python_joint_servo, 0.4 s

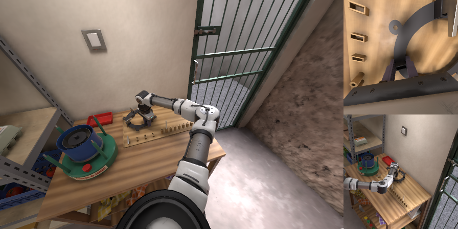R joints 39 90 -97 90 88 -79 -78, 810 65 29, 7 4 -100, 77 63 8, 27. Torso joints 618. Base. Camera 252 -13 615, 72 -12 -68, -16 -99 0
arm.servo_j([0.680, 1.572, -1.688, 1.570, 1.540, -1.380, -1.358])
arm.gripper.move(0.027)
torso.move(0.618)
base.move(0.000, 0.000, 0.000)

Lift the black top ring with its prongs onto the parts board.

arm.servo_j([0.687, 1.564, -1.690, 1.579, 1.528, -1.365, -1.354])
arm.gripper.move(0.000)
